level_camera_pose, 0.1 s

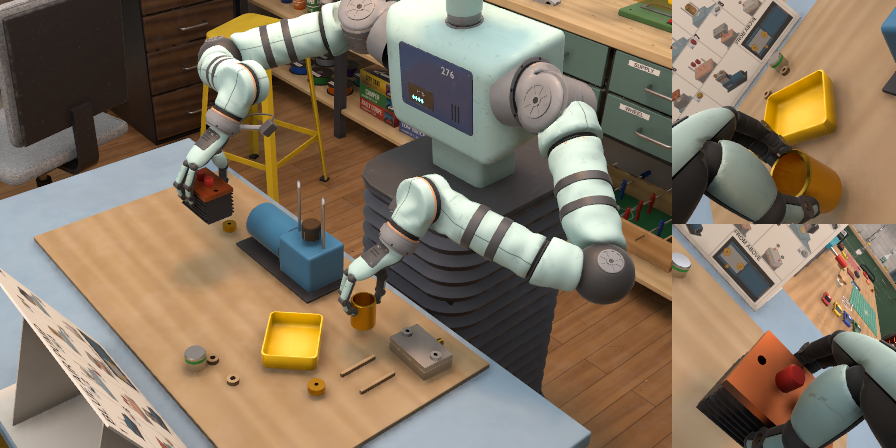R -224 801 1299, 0 100 0, -78 0 -62, 52, tips 12 7 104, 17 71 105, 3 71 105. L 51 887 1100, 0 100 1, 88 0 47, 35, tips 13 -14 105, 18 -63 105, 3 -62 105. Base. Camera 1767, 0 55 83, 100 -1 0
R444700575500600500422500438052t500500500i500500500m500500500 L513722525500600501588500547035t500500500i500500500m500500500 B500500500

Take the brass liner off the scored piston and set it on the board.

R444700575500600500422500438037t504537491i500474495m500486497 L513724525500600500588500547020t500485497i500510498m500505499
